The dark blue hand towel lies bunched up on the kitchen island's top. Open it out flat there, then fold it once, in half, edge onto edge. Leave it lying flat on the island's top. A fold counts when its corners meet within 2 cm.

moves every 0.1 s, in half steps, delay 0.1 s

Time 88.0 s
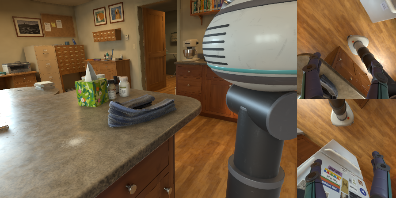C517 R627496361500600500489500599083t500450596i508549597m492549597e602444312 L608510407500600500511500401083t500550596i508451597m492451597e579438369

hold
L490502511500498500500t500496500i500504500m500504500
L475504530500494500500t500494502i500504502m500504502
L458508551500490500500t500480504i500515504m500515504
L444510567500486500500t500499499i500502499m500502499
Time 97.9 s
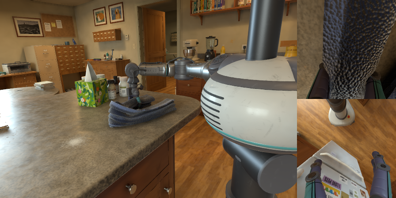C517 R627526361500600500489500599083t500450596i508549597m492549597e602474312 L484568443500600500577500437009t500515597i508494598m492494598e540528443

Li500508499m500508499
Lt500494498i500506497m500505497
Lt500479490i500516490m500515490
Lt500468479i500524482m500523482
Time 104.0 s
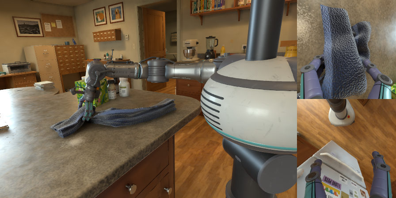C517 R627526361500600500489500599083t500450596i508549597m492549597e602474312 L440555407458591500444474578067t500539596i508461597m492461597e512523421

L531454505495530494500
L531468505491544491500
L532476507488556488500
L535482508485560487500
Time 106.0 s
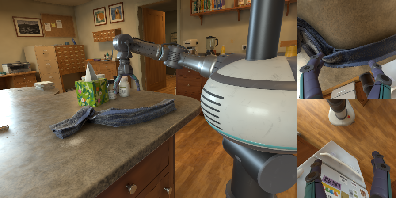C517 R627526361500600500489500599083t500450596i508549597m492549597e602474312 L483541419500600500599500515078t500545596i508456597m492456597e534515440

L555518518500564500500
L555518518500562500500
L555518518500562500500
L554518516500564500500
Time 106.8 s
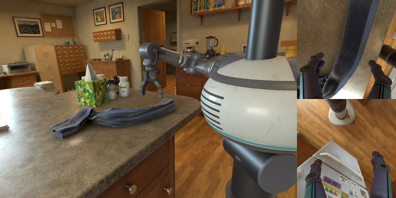C517 R627526362500600500489500599083t500450596i508549597m492549597e602474312 L506549426500600500574500433078t500545596i508456597m492456597e555524446

hold
hold
hold
L502520499
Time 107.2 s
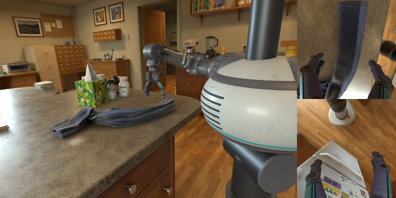C517 R627526361500600500489500599083t500450596i508549597m492549597e602474312 L507550426500600500571501429078t500545596i508456597m492456597e556524446

L504540498499502498500
L504550498
L501548497500500500500
L499548498
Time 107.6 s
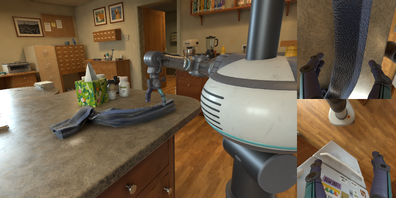C517 R627526361500600500489500599083t500450596i508549597m492549597e602474312 L508559426500600500570500429078t500545596i508456597m492456597e558526446

L500546500
L500538500
L500528500
L500516500
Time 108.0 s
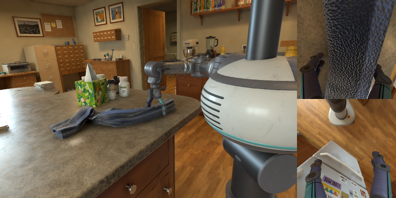C517 R627526361500600500489500599083t500450596i508549597m492549597e602474312 L508568426500600500570500429078t500545596i508456597m492456597e559526446

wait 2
Lt500497500i500502500m500502500
Lt500494500i500505500m500505500
Li500505500m500505500
Li500505500m500505500
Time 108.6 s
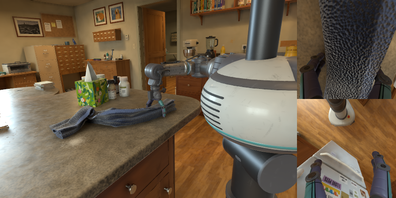C517 R627526361500600500489500599083t500450596i508549597m492549597e602474312 L508568426500600500570500429071t500541596i508459597m492459597e559526446

Lt500498500i500505500m500505500
Lt500498500i500505500m500505500
Lt500498500i500505500m500505500
Lt500497500i500505500m500505500
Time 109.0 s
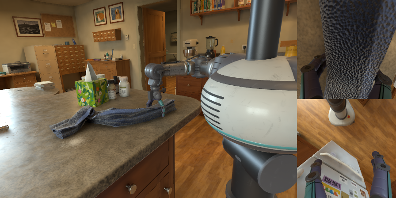C517 R627526361500600500489500599083t500450596i508549597m492549597e602474312 L508568426500600500570500429061t500538596i508466597m492466597e559526446

Lt500497500i500505500m500505500
Lt500496500i500505500m500505500
Lt500496500i500505500m500505500
Lt500496500i500505500m500505500
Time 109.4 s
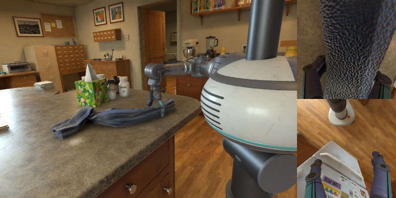C517 R627526361500600500489500599083t500450596i508549597m492549597e602474312 L508568426500600500570500429051t500534596i508471597m492471597e559526446

Lt500496500i500505500m500505500
Lt500496500i500505500m500505500
Lt500496500i500505500m500505500
Lt500496500i500505500m500505500
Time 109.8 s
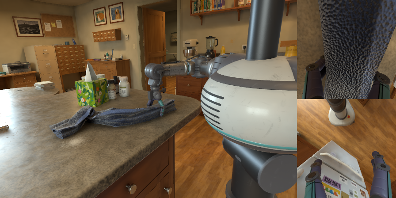C517 R627526361500600500489500599083t500450596i508549597m492549597e602474312 L508568426500600500570500429041t500529596i508477597m492477597e559526446

Lt500496500i500505500m500505500
Lt500495500i500505500m500505500
Lt500495500i500505500m500505500
Lt500495500i500505500m500505500
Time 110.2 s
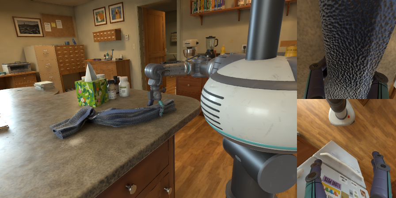C517 R627526361500600500489500599083t500450596i508549597m492549597e602474312 L508568426500600500570500429031t500524596i508482597m492482597e559526446

Lt500495500i500505500m500505500
Lt500495500i500505500m500505500
Lt500495500i500505500m500505500
Lt500495500i500505500m500505500
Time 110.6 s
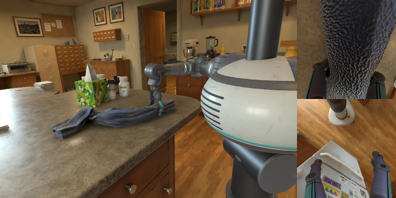C517 R627526361500600500489500599083t500450596i508549597m492549597e602474312 L508568426500600500570500429021t500520596i508487597m492487597e559526446

Lt500495500i500506500m500506500
Lt500495500i500506500m500506500
Lt500494500i500506500m500507500
Lt500494499i500507499m500507499
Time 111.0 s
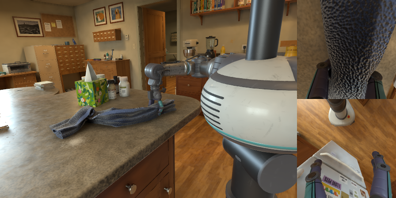C517 R627526361500600500489500599083t500450596i508549597m492549597e602474312 L508568426500600500570500429013t500516597i508491598m492491598e559526446

Lt500493500i500508499m500508499
Lt500493499i500508498m500509498
Lt500498499i500509498m500509498
Lt500496498i500508498m500508498
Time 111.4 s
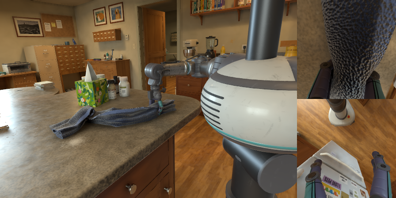C517 R627526361500600500489500599083t500450596i508549597m492549597e602474312 L508568426500600500570500429009t500515597i508494598m492495599e559526446

Lt500481492i500514493m500515492
Lt500469481i500522485m500523484
Lt500464471i500528477m500529476
Li500527478m500528477
Lt500466472
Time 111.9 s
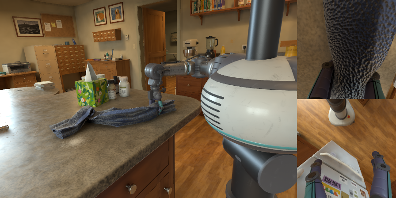C517 R627526361500600500489500599083t500450596i508549597m492549597e602474312 L508568426500600500570500429004t500512596i508497597m492497598e559526446

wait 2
L497482504502500504500
L495462509505500506500
L494444512510500511500
L493430517511500513500
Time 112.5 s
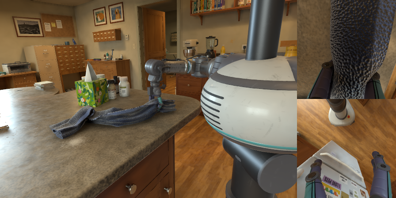C517 R627526361500600500489500599083t500450596i508549597m492549597e602474312 L507561428496600504570506429004t500512596i508497597m492497598e560526446

L488426526511500514500t500467473
L484430536511500514500
L477436553511496510500
L470442570511494504500
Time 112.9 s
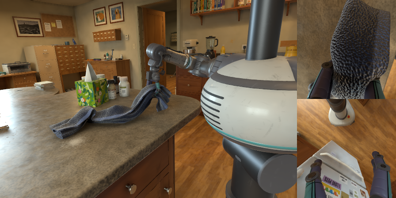C517 R627526361500600500489500599083t500450596i508549597m492549597e602474312 L503546436486598512570518431004t500512596i508497597m492497598e558525446

L465448584510494502500
L463454589511494504500
L463456589511494504500
L462458587511494504500
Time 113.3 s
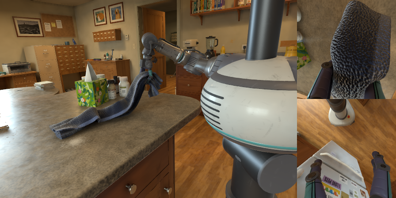C517 R627526362500600500489500599083t500450596i508549597m492549597e602474312 L496536455484597518572524435004t500511595i508496598m492497598e551521446

L462458587509494505500
L463460589511494504500
L467472592512494503500
L470488590516494506500
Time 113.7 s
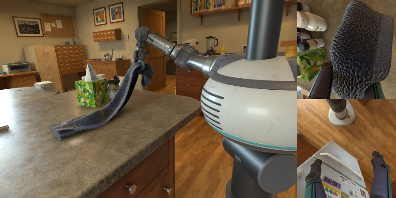C517 R627526361500600500489500599083t500450596i508549597m492549597e602474312 L488528474480595524574531440003t500511595i508496598m492496598e540514442

L481512585523498511500
L489534579530500517500
L493550572532500520500
L496558564531500518500t500469475
